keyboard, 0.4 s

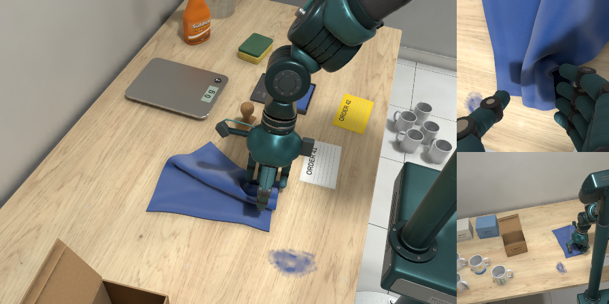R 98 667 496, -7 97 -22, 19 22 96, 55, tips 0 -38 144, 35 37 146, 12 36 146, -12 36 146, -35 36 146. Camera 1510, 3 75 66, 100 -4 0

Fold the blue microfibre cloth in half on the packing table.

> a24 r34 w28 i1 l1 index 0 -2 0
